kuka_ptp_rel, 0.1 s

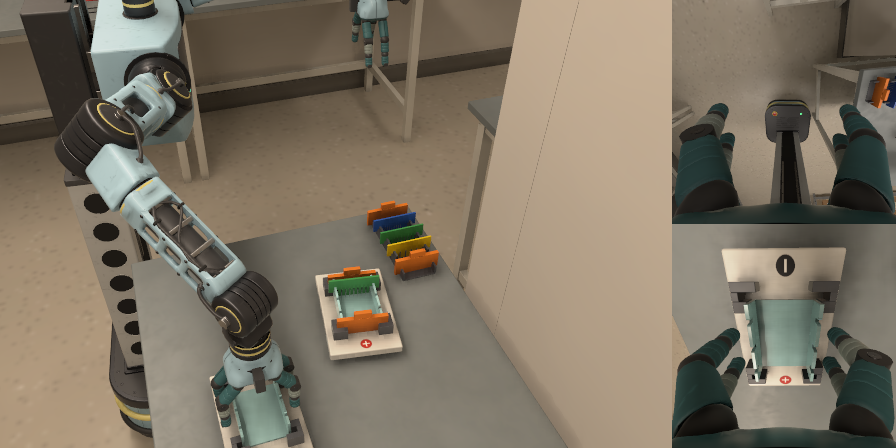R joints 39 120 -82 81 124 -59 -53, 172 -703 66, 0 0 -100, 99 11 0, 91, tips 19 -54 131, 19 54 131, -19 54 131, -19 -54 132. L joints 104 10 -82 60 -83 105 -38, 538 38 272, 0 0 -100, 0 -100 0, 112, tips 19 66 131, 19 -66 131, -19 -66 131, -19 66 131. Torso joints 653. Base. Camera 164 -1292 921, 17 74 -65, 98 -22 0

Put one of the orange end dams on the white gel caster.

R: PTP_REL {A1 0.03, A2 0.59, A3 0.48, A4 0.28, A5 -0.02, A6 -0.59, A7 0.04}
R: GRIP(91.9)
